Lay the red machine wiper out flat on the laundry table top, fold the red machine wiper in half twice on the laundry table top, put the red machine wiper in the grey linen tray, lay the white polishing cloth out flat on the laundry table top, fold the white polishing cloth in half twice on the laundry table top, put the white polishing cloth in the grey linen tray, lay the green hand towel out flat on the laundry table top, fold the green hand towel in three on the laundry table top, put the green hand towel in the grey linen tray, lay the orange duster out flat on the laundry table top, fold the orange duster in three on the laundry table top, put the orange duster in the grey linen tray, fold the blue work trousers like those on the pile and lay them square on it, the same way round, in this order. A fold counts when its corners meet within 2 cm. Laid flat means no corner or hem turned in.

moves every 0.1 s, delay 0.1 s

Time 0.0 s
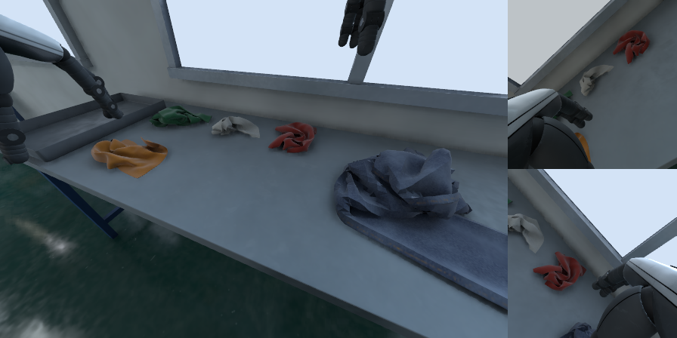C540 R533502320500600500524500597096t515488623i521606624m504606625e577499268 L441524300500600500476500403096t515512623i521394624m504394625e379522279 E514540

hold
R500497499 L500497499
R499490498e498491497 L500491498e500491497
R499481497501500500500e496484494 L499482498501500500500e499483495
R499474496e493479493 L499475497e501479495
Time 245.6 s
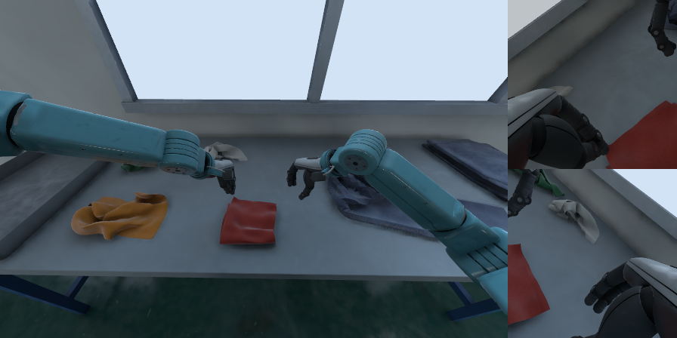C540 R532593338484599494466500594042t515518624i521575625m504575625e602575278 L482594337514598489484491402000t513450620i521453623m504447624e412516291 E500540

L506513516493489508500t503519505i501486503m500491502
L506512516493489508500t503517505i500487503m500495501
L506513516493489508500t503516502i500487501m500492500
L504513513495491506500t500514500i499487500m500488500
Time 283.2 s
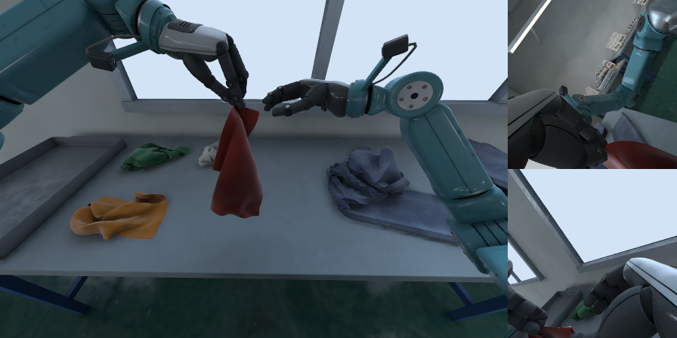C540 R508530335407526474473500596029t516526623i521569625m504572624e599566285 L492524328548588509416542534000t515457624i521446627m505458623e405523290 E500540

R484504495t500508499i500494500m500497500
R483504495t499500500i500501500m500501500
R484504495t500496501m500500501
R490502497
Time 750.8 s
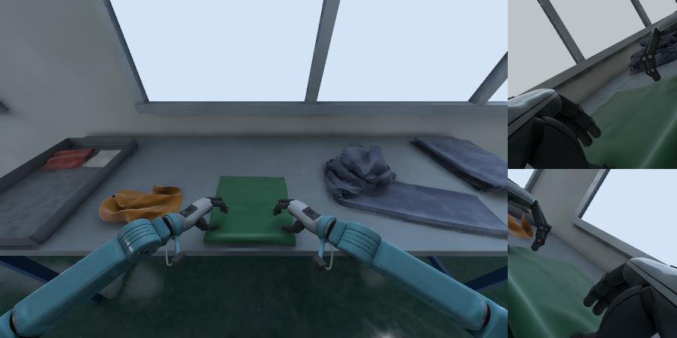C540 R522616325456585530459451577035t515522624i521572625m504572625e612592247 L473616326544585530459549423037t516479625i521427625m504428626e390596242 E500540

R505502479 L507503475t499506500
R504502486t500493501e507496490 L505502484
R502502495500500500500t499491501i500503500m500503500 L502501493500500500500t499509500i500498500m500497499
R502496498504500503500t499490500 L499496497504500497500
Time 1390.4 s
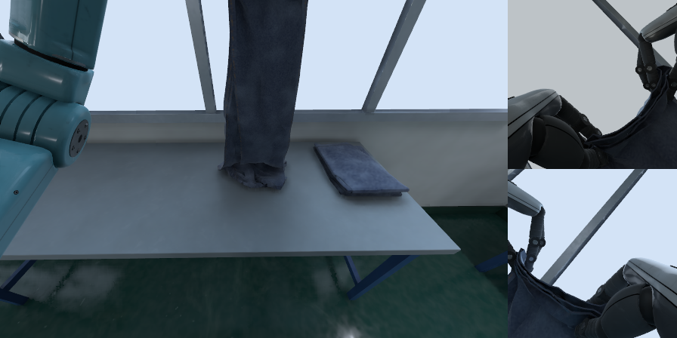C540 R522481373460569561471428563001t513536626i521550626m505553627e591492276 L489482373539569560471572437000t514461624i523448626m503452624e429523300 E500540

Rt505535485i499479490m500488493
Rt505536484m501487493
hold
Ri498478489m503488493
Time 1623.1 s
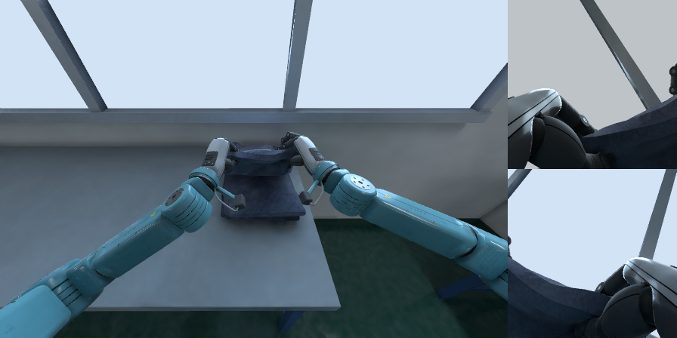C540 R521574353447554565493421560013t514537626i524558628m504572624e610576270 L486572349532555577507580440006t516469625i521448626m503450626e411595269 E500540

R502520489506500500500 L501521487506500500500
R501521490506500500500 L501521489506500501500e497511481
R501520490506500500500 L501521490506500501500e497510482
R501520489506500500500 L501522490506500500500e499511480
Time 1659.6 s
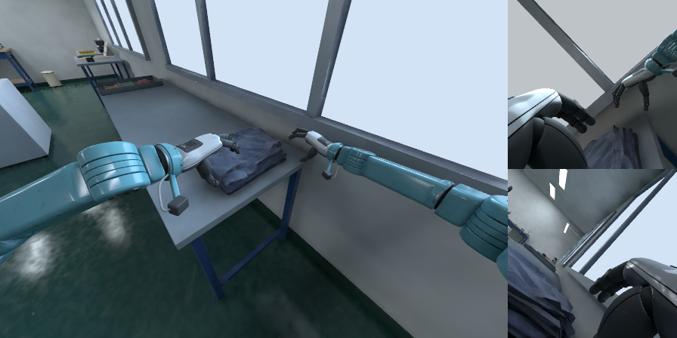C540 R542589389458570558459428556083t515498625i521596626m504595626e603561285 L482565332531585544452553431083t515503624i521404626m504404625e389563277 E500540

hold
hold
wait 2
R500500499 B502500500
R500500497 B503500500
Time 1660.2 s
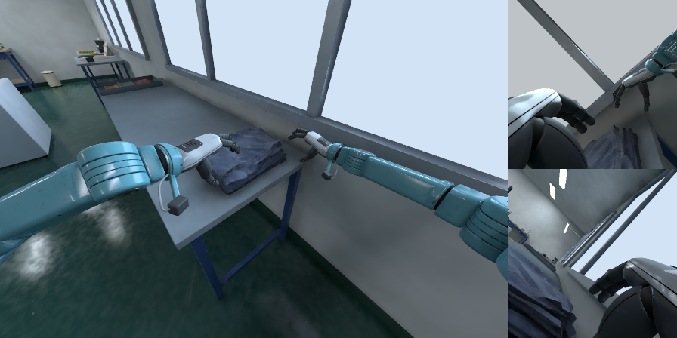C540 R542590389458569558459428556083t515498625i521596626m504595626e603561285 L482565332531585544452553431083t515503624i521404626m504404625e389563277 E500540

R500500496 B504500500
R500500495 B506500500
R500499493 B507500500
R500501493 B508500500
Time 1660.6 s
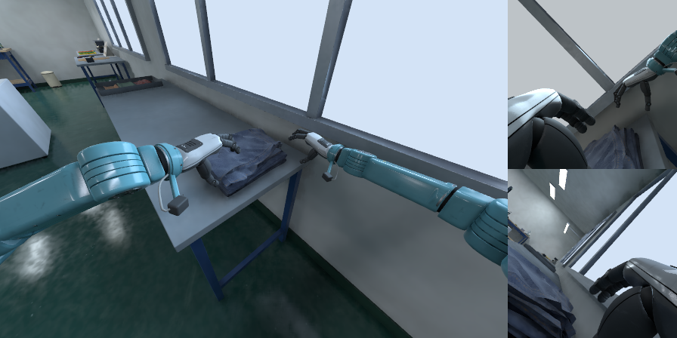C540 R542590386458570558459428556083t515498625i521596626m504595626e605562283 L482565332531585544452553431083t515503624i521404626m504404625e389563277 E500540

R500500491 B509500500
R500500489 B510500500
R500500488 B511500500
R500500488 B512500500
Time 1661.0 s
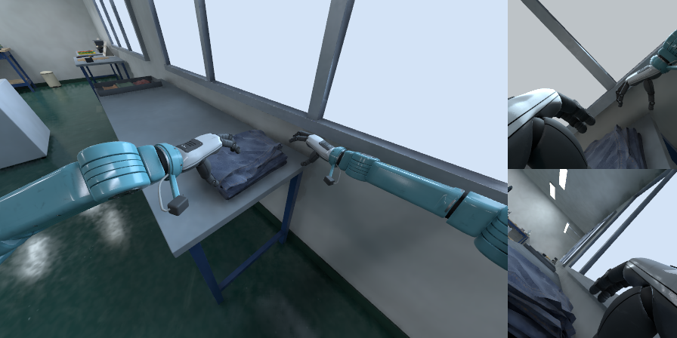C540 R542590383458570558459428556083t515498625i521596626m504595626e607563280 L482565332531585544452553431083t515503624i521404626m504404625e389563276 E500540

R500501487 B513500500
R500500486 B514500500
R500500485 B515500499
R500500484 B516500499
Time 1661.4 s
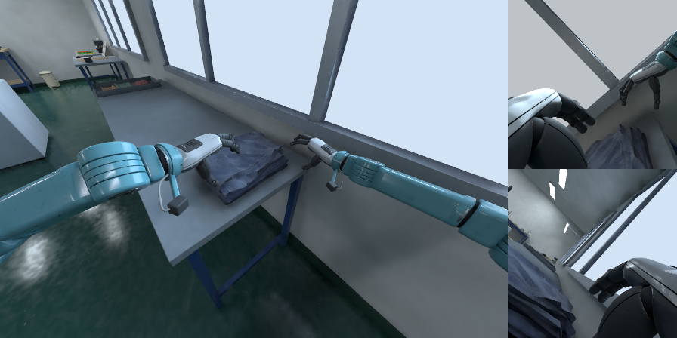C540 R542590377458570558459428556083t515498625i521596626m504595626e611564276 L482565332531585544452553431083t515503624i521404626m504404625e389563276 E500540

R500501484 B516500500
R500500484 B516500500
R500500483 B516500500
R500500483 B516500500
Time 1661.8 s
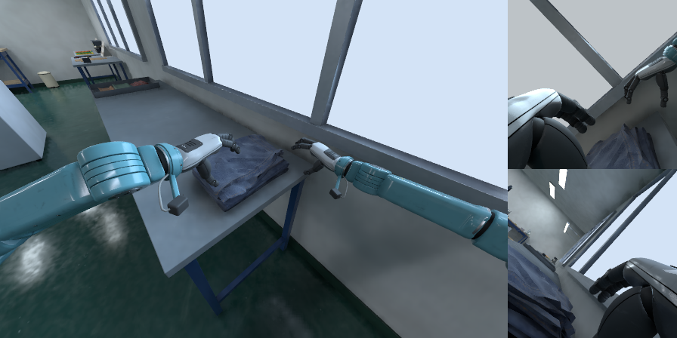C540 R542589370458569558459428556083t515498625i521596626m504595626e614566271 L482565332531585544452553431083t515503624i521404626m504404625e389563276 E500540

R500501484 B517500500
R500500484 B517500500
R500500484 B516500500
R500500483e508499490 B516500500
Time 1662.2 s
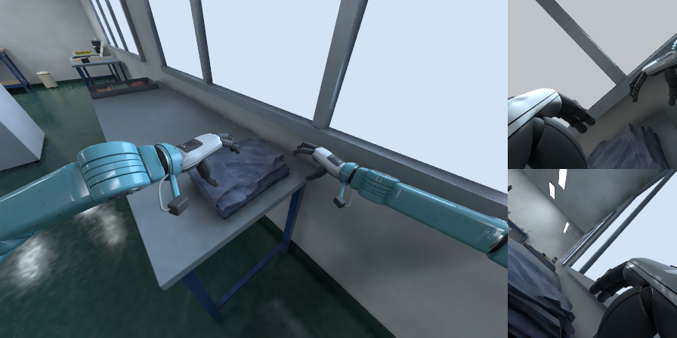C540 R542590362458570558459428556083t515498625i521596626m504595626e618567266 L482566332531585544452553431083t515503624i521404626m504404625e389563277 E500540

R500500483e507498490 B515500500
R500500485 B515500500
R500500486 B514500500
R500500487 B514500499
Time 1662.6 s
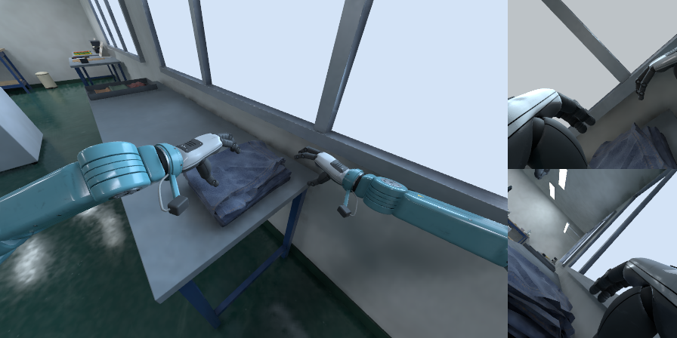C540 R542590356458569558459428556083t515498625i521596626m504595626e621567262 L482566332531585544452553431083t515503624i521404626m504404625e389563277 E500540

R500500487 B513500499
R500500488 B512500500
R500500489 B510500500
R500500490 B509500500
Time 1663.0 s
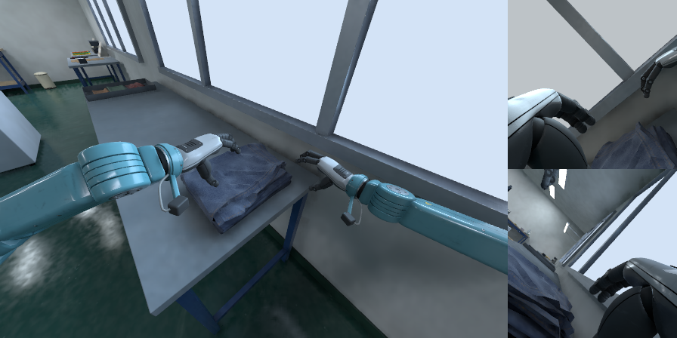C540 R542590350458570558459428556083t515498625i521596626m504595626e623568258 L482566332531585544452553431083t515503624i521404626m504404625e389563277 E500540

R500500491 B508500500
R500501493 B507500500
R500500495 B506500500
R500500495 B505500500
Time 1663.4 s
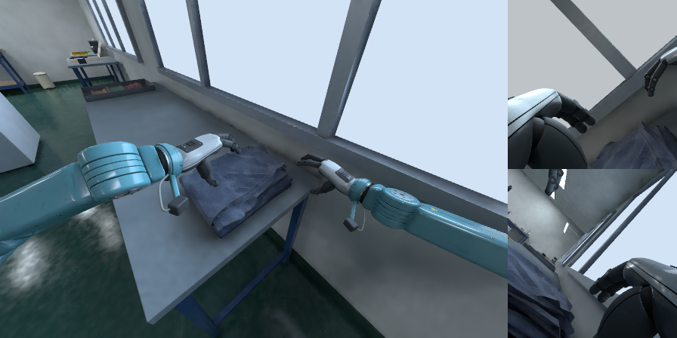C540 R542590348458570558459428556083t515498625i521596626m504595626e624568256 L482566332531585544452553431083t515503624i521404626m504404625e389563276 E500540

R500500497
R500500498 B502500500
hold
hold
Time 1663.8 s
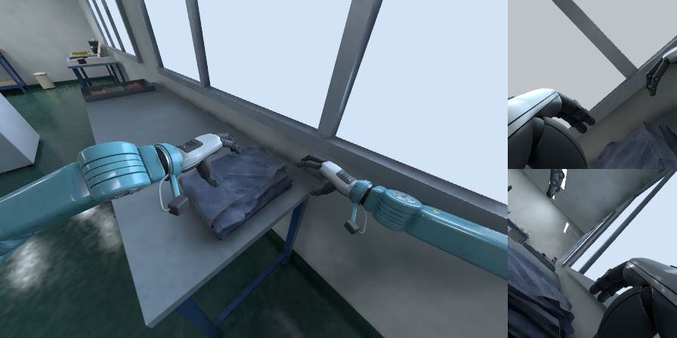C540 R542590346458570558459428556083t515498625i521596626m504595626e624568255 L482566332531585544452553431083t515503624i521404626m504404625e389563277 E500540

hold
hold
R494501510499502499500t500503500i500496500m500496500
R488501521498504498500t500506500i500493500m500493500
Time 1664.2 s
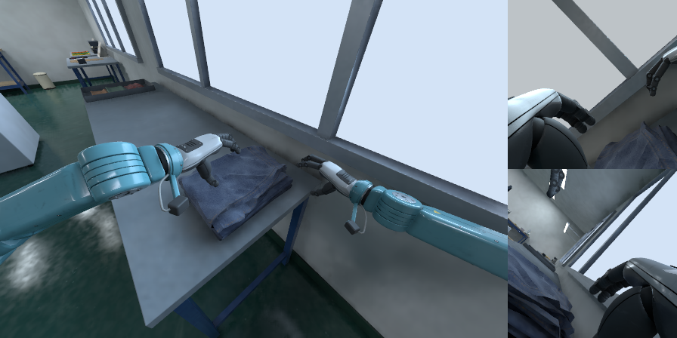C540 R541590348459570558460429557081t515499625i521595626m504594626e623568257 L482566332530585544452553431083t515503624i521404626m504404625e388563277 E500540

R485502526497504498500t500505500i500498500m500500499
R485502525497504498500t500506500i500497500m500499499
R486502524497505498500t500500499m500498500
R486502525497505498500t500504500i500493500m500491500
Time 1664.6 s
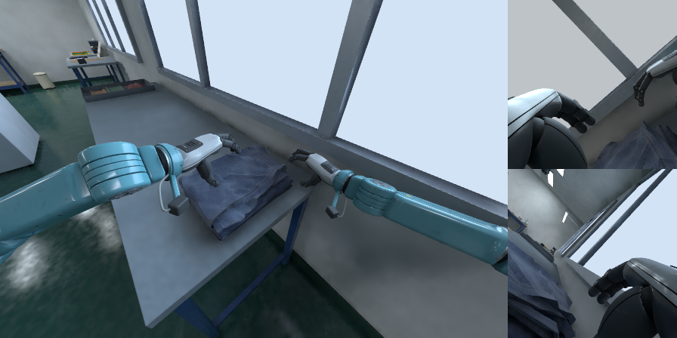C540 R536591357464573558461432562071t515505625i521590626m504592625e618568266 L482566332530585544452553431083t515503624i521404626m504404625e389563277 E500540

R485503525497505498500t500509500i500489500m500488500
R486503524497504498500t500512500i500489500m500488500
R490505518497504499500t500510500i500489500m500489500
R494506512498503499500t500510500i500495500m500495500
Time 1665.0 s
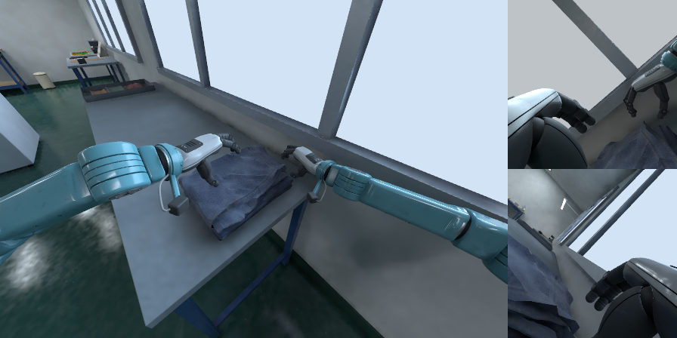C540 R530592367470577556463436567049t515514625i521579626m504578625e610568276 L482566332530585544452553431083t515503624i521404626m504404625e389563277 E500540

R495508509498503499500t500508500i500494500m500495500
R496508508t500503500i500495500m500496500
R497505505499501499500i500498500m500499500
Rt501506499i500495499m500498500
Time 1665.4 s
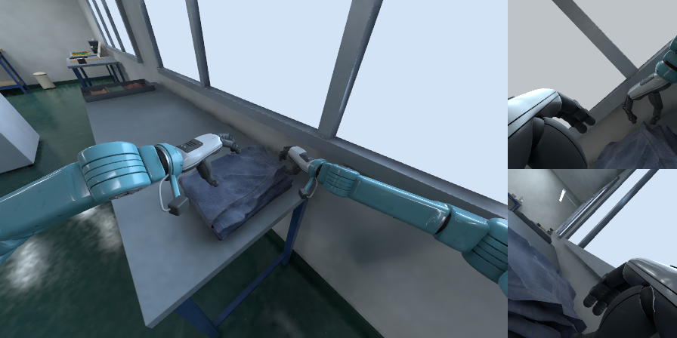C540 R528596371472579555465438570035t515522625i521571626m504571625e605569279 L482566332530585544452553431083t515503624i521404626m504404625e389563277 E500540

Rt500502500i500499500
Rt500503499i500497499
Rt500499500i500501500
Rt500499500
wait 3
R499499502495499498500m500499500
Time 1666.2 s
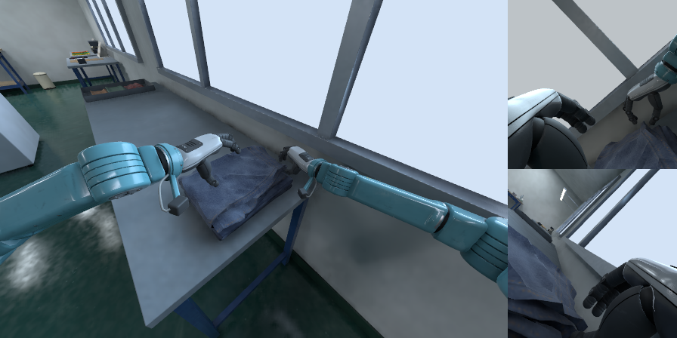C540 R528596371473579555465438571031t515524624i521570625m504570625e605569280 L482566332530585544452553431083t515503624i521404626m504404625e389563277 E500540

R499498503491498496500m501500500e499471514
R499498503489498494500t500504500i500498500m500499500
R499498503489498494500t500501500i500499500m500499500
R499498503488498494500t500503500i500498500
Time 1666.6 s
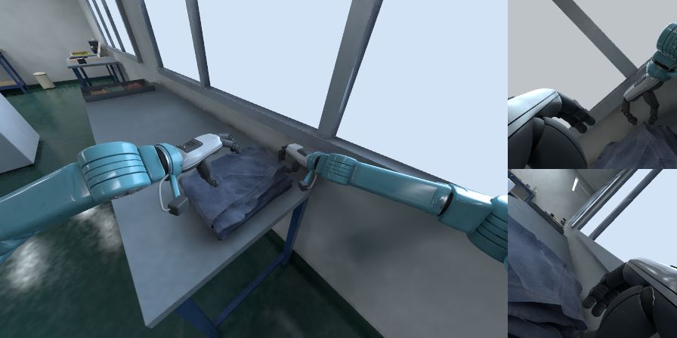C540 R528595372478588543459452577028t515526624i521569625m504569625e604557286 L482566332530585544452553431083t515503624i521404626m504404625e389563277 E500540

R499498503488498494500t500501500m500498500
R498499502489498493500t500503500m500499500
R497501502489497493500t500501500i500499500m500498500
R498503503488497494500t500502500i500498500m500499500
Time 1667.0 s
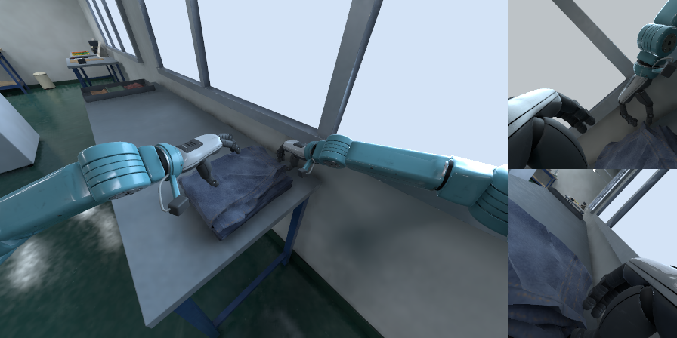C540 R528595372484594529453467582025t516528624i521567625m504568625e601548289 L482566332530585544452553431083t515503624i521404626m504404625e389563277 E500540

R498503504489498494500t500505499i500496499m500498499
R498503504489498494500t499500500i500500501m500499500
R498503503490498494500t500504499i500498500m500498500
R498502501493498496500t500499501i500500501m500499501
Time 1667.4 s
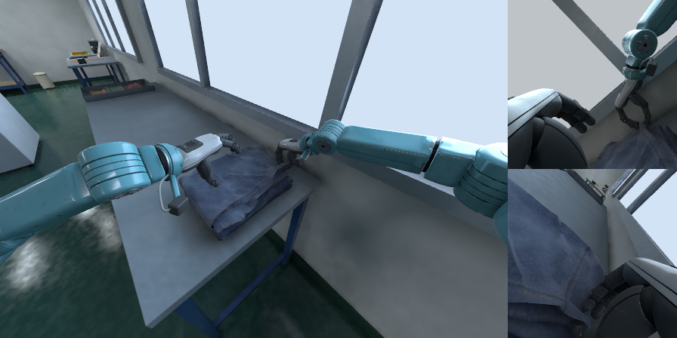C540 R527597373492599513448485584021t515530624i521566625m504566625e593542294 L482566332530585544452553431083t515503624i521404626m504404625e389563277 E500540

R498500500t500502501i500494500m500496501
R500500499t500502501m500495500
R500500498t500505500i500493500m500494500
Rt500505500i500494500m500494500
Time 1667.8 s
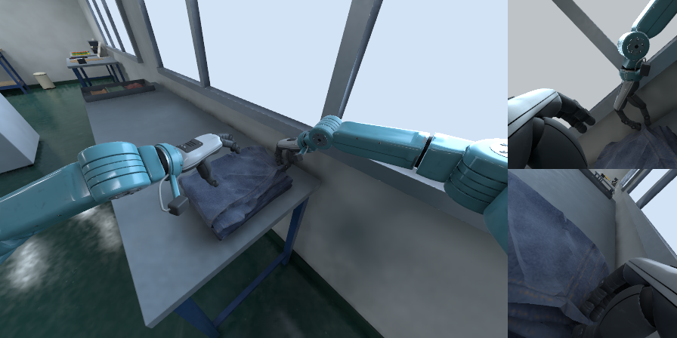C540 R527597373494599509447490584012t515533625i521560626m504560626e590541295 L482566332531585544452553431083t515503624i521404626m504404625e389563277 E500540

Rt500505500i500493500m500495500
Rt500505500i500492500m500494500
Rt500505500i500492499m500494500
Rt500506500i500492498m500494500
